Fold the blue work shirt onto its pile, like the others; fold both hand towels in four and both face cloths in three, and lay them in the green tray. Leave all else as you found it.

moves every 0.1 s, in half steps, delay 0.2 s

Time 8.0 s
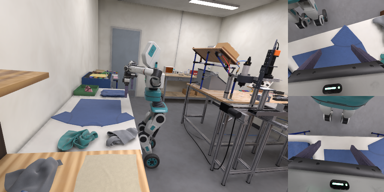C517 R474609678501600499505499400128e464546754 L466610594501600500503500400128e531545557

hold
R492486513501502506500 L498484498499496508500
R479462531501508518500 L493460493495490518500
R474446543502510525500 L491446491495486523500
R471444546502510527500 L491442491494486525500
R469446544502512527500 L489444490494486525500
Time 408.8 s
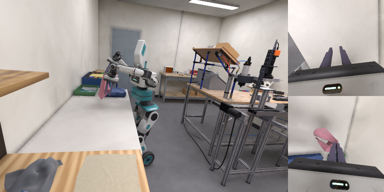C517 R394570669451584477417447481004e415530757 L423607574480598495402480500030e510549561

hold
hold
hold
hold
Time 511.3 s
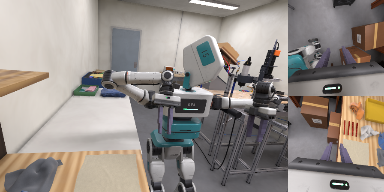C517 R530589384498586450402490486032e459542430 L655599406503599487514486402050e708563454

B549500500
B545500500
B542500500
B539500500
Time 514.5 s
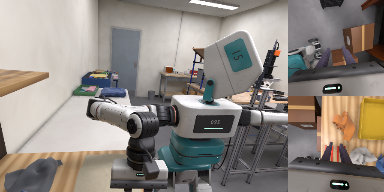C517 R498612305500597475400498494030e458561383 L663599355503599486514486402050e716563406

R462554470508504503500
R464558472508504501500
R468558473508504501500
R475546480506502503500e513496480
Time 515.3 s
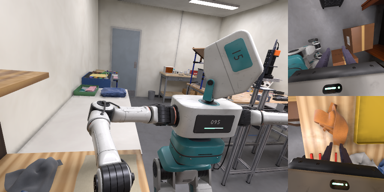C517 R485633294496599486400496499030e463562374 L663599355503599486514486402050e716563406

R500500500
R500502500500498500500
R500508498502494500500
R500514498504490501500
R500522498504486503500
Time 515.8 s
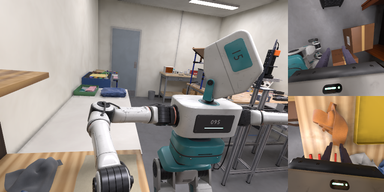C517 R485633294496599486400496498030e463563374 L663599355503599487514486402050e716563406

R500528498505484505500
R500530498506486503500
R500530498504492501500
R498522498504496503500
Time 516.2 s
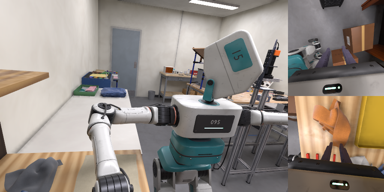C517 R485639293495599490401494487030e465564371 L663599355503599487514486402050e716563406

R500514498502496502500
R500508500
hold
hold
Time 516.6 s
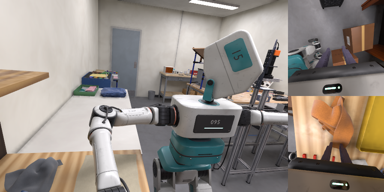C517 R485643293495599491402493483030e466564370 L663599355503599487514486402050e716563406

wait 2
R500502500
R500506500
R500508500
R500506500
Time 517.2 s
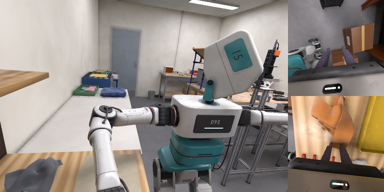C517 R485643293495599491402493483030e466565370 L663599355503599487514486402050e716563406

R500506500
R500506500
R500508500
R500508500
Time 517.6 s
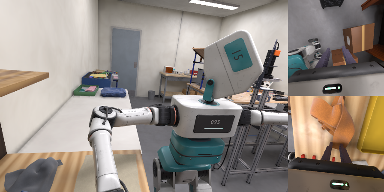C517 R485645293495599491402493483030e466565369 L663599355503599487514486402050e716563406

hold
hold
R500506500
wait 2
R500506500502500498490
R500506500502500498490
R500508500500500500490
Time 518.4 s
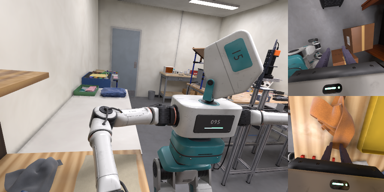C517 R485645293494599491402493483030e466565369 L663599355503599486514486402050e716563406

R500508500500500500490
R500506500500500500490
R500508500500500498490
hold
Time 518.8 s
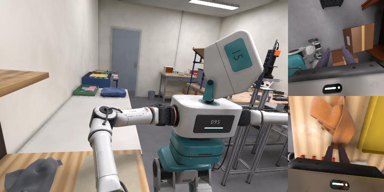C517 R485645293494599491402493483021e466565369 L663599355503599486514486402050e716563406

hold
R500508502502500500494
R502508502502500500494
R502508500
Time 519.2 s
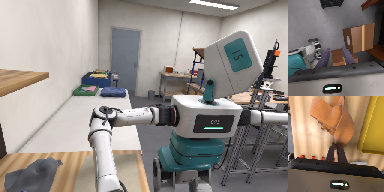C517 R484645293494599491402493484007e466565369 L663599355503599486514486402050e716563406

hold
hold
R502508502500500498490
hold
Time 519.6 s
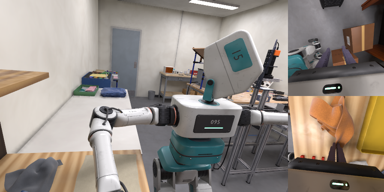C517 R484645293494599491402493484006e466565369 L663599355503599486514486402050e716563406

hold
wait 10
R503488496
R503468490
R504446484
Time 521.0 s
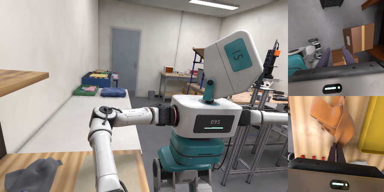C517 R484645293495599491402493484004e466565369 L663599355503599486514486402050e716563406

R507432483498500500500
R507428483496498499500
R507428483492498499500
R507430481490498501500
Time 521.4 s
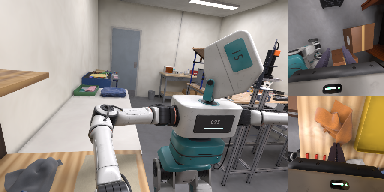C517 R486632289495599490402494483004e468561368 L663599355503599487514486402050e716563406

R507428481488496502500
R505428480488496502500e503476508
R505428480488496500500e505472507
R505426482488496500500
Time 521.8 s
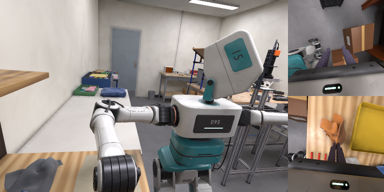C517 R487616285495598482402492481004e469556369 L663599355503599487514486402050e716563406

R506426485486496502500
R506426487486496502500
R508426489488496502500
R507426491487492504500
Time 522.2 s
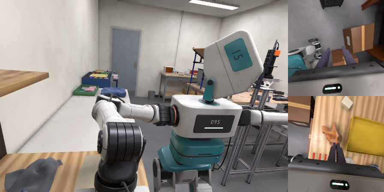C517 R488600282496596472403490479004e470552370 L663599355503599487514486402050e716563406

R507426493485488506500
R507426497485484508500
R506426499486482510500
R508424499486480510500e506472513
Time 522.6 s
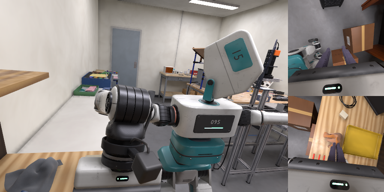C517 R490583280495592461405484474004e470547372 L663599355503599487514486402050e716563406

R508424499486480510500
R508424501484482510500
R510428503484480510500
R514430504484478510500
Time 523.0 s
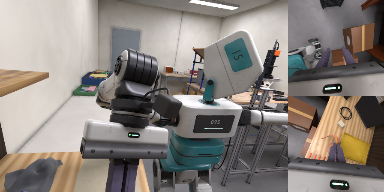C517 R492566280495587451411474462004e471542375 L663599355503599487514486402050e716563406

R516434504484478512500
R518446505484476512500
R521458507488476514500
R526464514490476515500
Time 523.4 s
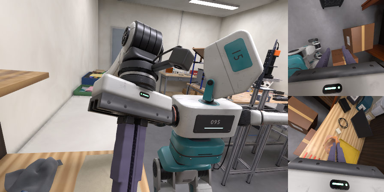C517 R495551281497580440421462452004e471540377 L663599355503599487514486402050e716563406

R536466519491474517500
R543468524493474517500
R551470528494474515500
R556474532494474515500e502486512
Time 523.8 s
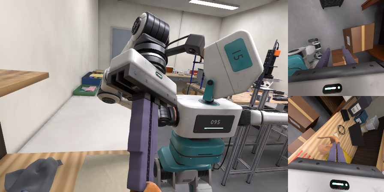C517 R502543284500575434437449442004e471538379 L663599355503599487514486402050e716563406

R560478535494474515500
R562482535493474517500
R562486533493474517500
R562490531494474515500
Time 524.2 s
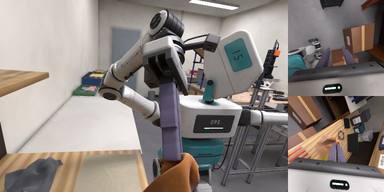C517 R515537291504572430456439434004e472535381 L663599355503599487514486402050e716563406

R564494534496476514500
R566498534499480510500
R568500534501484508500e516480500
R566502534501486506500e520476501
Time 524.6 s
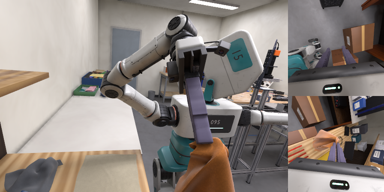C517 R529535299509569429476432431004e474533381 L663599355503599487514486402050e716563406

R566500534501486506500
R566500532501486506500
R568504532501486506500
R568504532501486506500
